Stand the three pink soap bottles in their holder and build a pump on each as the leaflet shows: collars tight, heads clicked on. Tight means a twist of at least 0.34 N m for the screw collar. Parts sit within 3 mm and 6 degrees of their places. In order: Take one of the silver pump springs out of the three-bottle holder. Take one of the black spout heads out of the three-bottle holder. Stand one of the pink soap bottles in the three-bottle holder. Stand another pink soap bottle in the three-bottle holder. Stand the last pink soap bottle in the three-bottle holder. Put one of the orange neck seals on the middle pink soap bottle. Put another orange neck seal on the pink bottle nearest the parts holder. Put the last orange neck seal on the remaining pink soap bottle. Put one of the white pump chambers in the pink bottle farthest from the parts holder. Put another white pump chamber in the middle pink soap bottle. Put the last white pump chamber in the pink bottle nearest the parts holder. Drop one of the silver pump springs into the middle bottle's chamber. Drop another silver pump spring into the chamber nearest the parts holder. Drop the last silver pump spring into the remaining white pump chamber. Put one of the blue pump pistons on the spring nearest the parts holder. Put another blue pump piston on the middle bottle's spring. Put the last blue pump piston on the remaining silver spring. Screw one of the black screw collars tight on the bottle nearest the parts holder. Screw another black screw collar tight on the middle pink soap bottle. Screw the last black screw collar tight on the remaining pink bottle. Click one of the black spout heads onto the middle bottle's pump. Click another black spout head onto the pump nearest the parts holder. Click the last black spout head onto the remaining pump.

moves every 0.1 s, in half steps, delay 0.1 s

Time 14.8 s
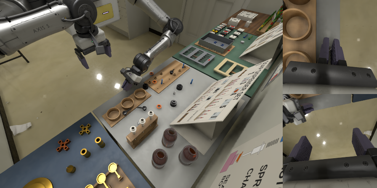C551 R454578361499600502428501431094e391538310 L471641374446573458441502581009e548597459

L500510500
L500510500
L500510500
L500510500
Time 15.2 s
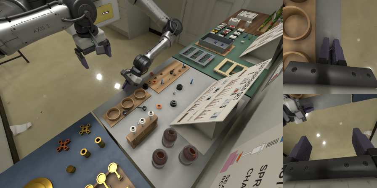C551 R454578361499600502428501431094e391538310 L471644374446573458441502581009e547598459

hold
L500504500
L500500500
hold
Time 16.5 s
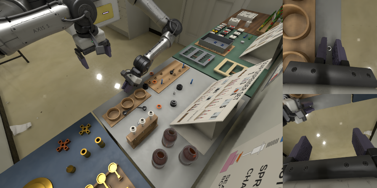C551 R454578361499600502428501431094e391538310 L471644374446573458441502581019e547598459

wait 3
L514484510
L526468514500500500514
L526460488500498500500
L516464450
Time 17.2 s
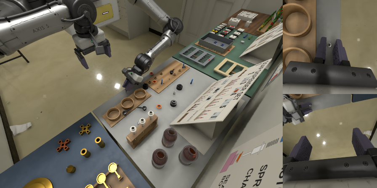C551 R454578361499600502428501431094e391538310 L474640376446573458441502580019e550595461

L499474418500496502500
L491484400e473490420
L487488396500496500500e465488412
L489488396500494500500e459488414
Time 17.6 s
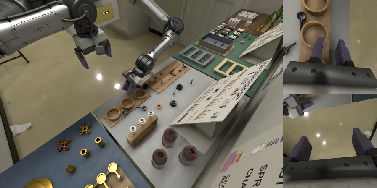C551 R453578361499600502428501431094e391538310 L474635358446573457439501579033e545592445

L489490396500494500500
L489494402
L490512432500496498500
L496530468
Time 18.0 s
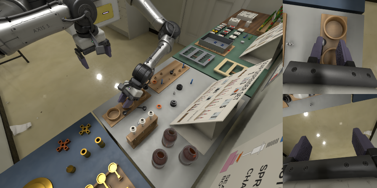C551 R453578361499600502428501431094e391538310 L471634335448573456436501577033e535591430

L500528494
hold
hold
hold
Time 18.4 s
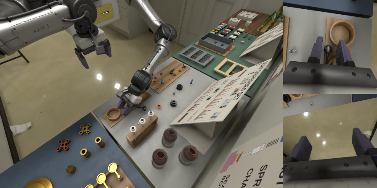C551 R454578361499600502428501431094e391538310 L471637335449573455435502576033e533593430

L500502500
L500508500
L500512500
L500512502498500502500
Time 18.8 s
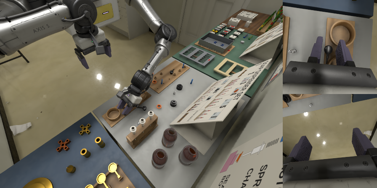C551 R454578361499600502428501431094e391538310 L471638334449573455435502576033e532593430

L500510502
L502510500500498500500
L500510498
L500510500
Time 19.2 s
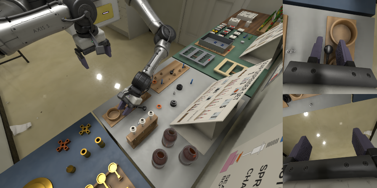C551 R454578361499600502428501431094e391538310 L471641335449573454435502576033e532595430

L498510502
L500510500
L500510500
hold
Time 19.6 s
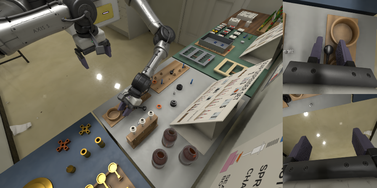C551 R454578361499600502428501431094e391538310 L471643335449573454435502576033e531596431

hold
L500500500500500500494
hold
hold
hold
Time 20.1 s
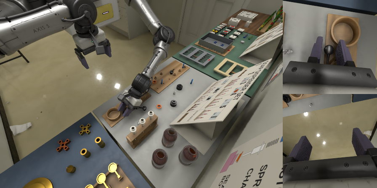C551 R454578361499600502428501431094e391538310 L471643335449572454435502576028e531596431

L500500500500500500494
hold
L500500500500500500494
hold
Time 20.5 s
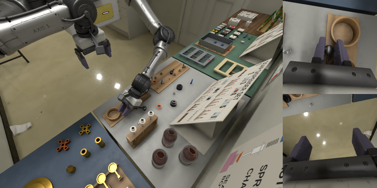C551 R454578361499600502428501431094e391538310 L471643335449572454435502576023e531596431

L500500500500500500494
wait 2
L500480500
L500462496e514476492
L504456478
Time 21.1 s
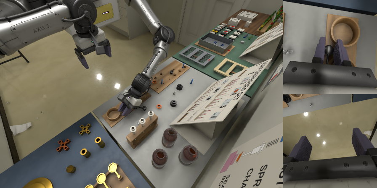C551 R453578361499600502428501431094e391538310 L471639335449572454435502576022e532594430

L508464456500502500500
L508488432
L508514424
L506530446
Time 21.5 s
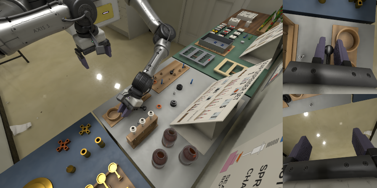C551 R454578361499600502428501431094e391538310 L473636322448572455436501577022e525591421

L504534474
L502526494
L502510500
hold
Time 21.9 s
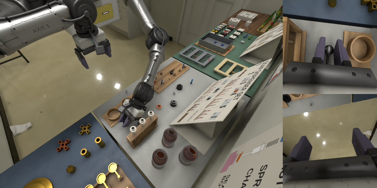C551 R453578361499600502428501431094e391538310 L473641319448572455436502576022e520592419

hold
hold
L500504500
L500508500
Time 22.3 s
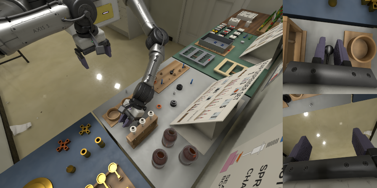C551 R453578361499600502428501431094e391538310 L474641319448572455436502576022e520592419

L498510500
L498510502
L500512502
L502512500
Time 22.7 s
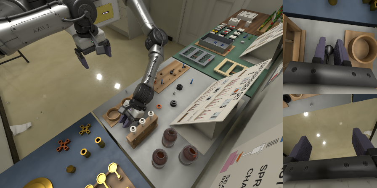C551 R453578361499600502428501431094e391538310 L473643319448572454436502576022e519594419

L500510500
L500510500
hold
L500500500
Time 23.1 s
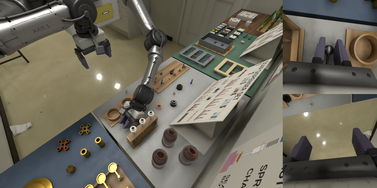C551 R454578361499600502428501431094e391538310 L473645319448572454435502576022e518594419

hold
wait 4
L500500500500500500514
L500500500502500500510
hold
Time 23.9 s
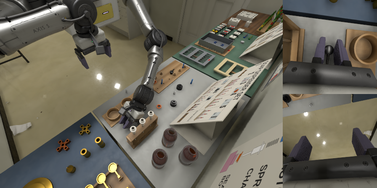C551 R454578361499600502428501431094e391538310 L473645319448572455435502576022e518594419

hold
hold
hold
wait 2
L516482512
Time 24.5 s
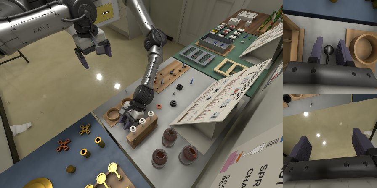C551 R454578361499600502428501431094e391538310 L473645319448573455436501576032e518594418

L532464526
L550452546
R504502498500500500460 L560452562
R520510484498500498460 L566458576e586484573
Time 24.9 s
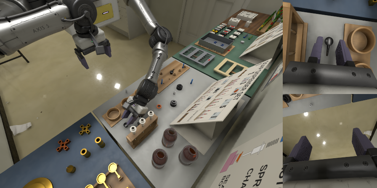C551 R454578361499600502428501431094e391539310 L483636328449573455435502576032e532592428

R542518468496500496460 L567464582e579484581
R564528448494500494460 L567466586500502500500e573484586
R578536436492500494461 L567466586e565482588
R584540433492500492500 L567468588e559482590
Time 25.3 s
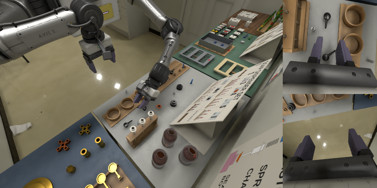C551 R466584351503600499428501431065e396542310 L497629346449573455435502576032e548588446

R584538433492500492500 L567466586e551480590
R584540431490500492500 L569466586e545478592
R586540433490500492500 L569468586e539474594
R588542433492500492500 L569468588e535470596
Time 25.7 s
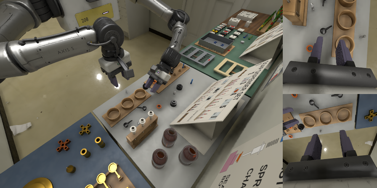C551 R484593336508599493428501431044e406546311 L512621364449573455436502576032e558583466

R588540433492500490500 L569468588
R586538431490500490500 L569468586
R586538431490500492500 L569468584
R588538433490500492500e564514522 L569466584
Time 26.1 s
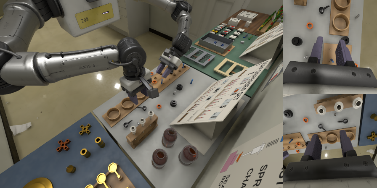C551 R502601322513598487428501431044e418551315 L527614383449573455436502577032e563577486

R588538433490500490500 L567466582
R586536431490500490500 L556474568
R580540435492500492500 L540482550
R558542452494500494500 L520490524
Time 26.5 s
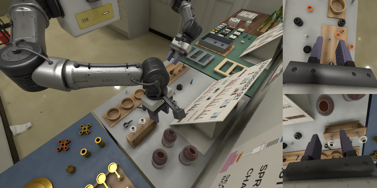C551 R520610308519596482428501431044e434555321 L539609397448573455436502577032e563571501

R534544472
R514528488 L500500500
hold
hold
